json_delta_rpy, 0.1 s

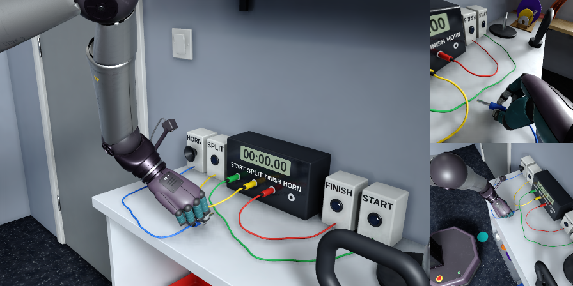R 527 -123 25, 41 9 -91, 22 -97 0, 2, tips 16 35 124, 16 58 124, 6 45 64, -10 43 57, -21 42 52. Camera 72 -801 469, 56 76 -32, 81 -59 0

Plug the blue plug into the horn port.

{"arm": {"position": {"x": 0.2, "y": -0.3, "z": 2.1}, "grip": 0.00}}
